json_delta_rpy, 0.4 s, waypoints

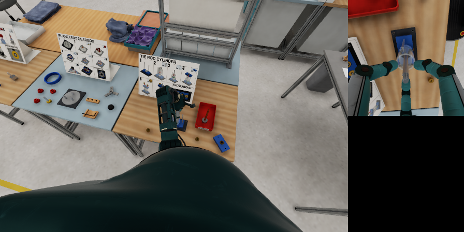R 547 98 962, 0 0 -100, -77 64 0, 36, tips 0 -27 152, 23 13 152, -23 13 152. Base. Camera 95 14 1720, 48 11 -87, 21 -98 0

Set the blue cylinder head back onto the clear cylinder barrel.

{"arm": {"position": {"x": 0.4, "y": 0.1, "z": 11.8}, "grip": 0.26, "thumb": {"thumb_x": 0.0, "thumb_y": -1.0, "thumb_z": 0.1}, "index": {"index_x": 0.6, "index_y": 0.0, "index_z": -0.4}, "middle": {"middle_x": -1.3, "middle_y": 0.7, "middle_z": 0.2}}, "base": {"forward": -0.1, "left": 0.0, "turn_left": 0.0}}
